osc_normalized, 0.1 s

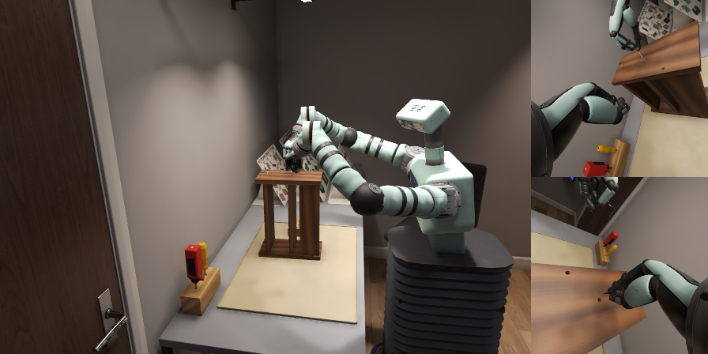R 581 -28 402, 0 0 -100, 71 70 0, 0, tips 12 35 104, 20 41 105, 6 42 105. L 548 164 407, 4 -3 -100, -77 64 -5, 0, tips 29 -54 86, 17 -35 53, 5 -33 53. Base. Camera 362 1445 821, 21 -93 -31, -98 -21 -4

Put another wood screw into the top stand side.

[0.000, -0.007, -0.010, 0.000, 0.000, 0.000, 1.00, 0.000, 0.000, 0.000, 0.000, 0.000, 0.000, 0.000, 0.000, 0.000, 0.000, 0.000, 0.000, 0.000, 0.000, 0.000, 1.00, 0.000, 0.000, 0.000, 0.000, 0.000, 0.000, 0.000, 0.000, 0.000, 0.000, 0.000, 0.000]
